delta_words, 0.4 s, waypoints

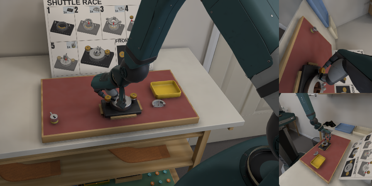R -48 612 747, 17 91 38, -91 0 41, 9, tips 16 29 124, 16 62 126, 6 45 63. Base. Camera 689, 6 62 79, 100 -9 0

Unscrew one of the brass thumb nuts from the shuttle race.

R right 0 tipaway 0 open 15t500491500i499512499m500499505 B500500500
